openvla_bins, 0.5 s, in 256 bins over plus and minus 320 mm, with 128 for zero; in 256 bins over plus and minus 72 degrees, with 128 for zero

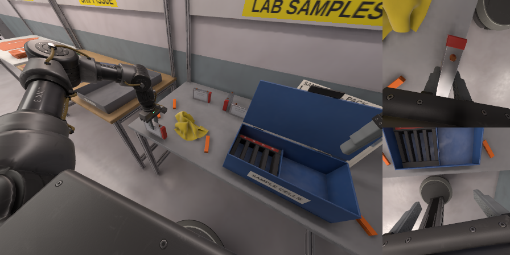R 366 55 235, 0 68 73, 93 27 -25, 110. L -210 -12 729, 0 69 73, -52 62 -59, 27. Base. Head 22 47. Camera 1417, 0 -68 -73

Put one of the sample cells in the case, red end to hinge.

128 128 128 128 128 128 255 128 97 94 128 128 128 29 128 128 128 128 128
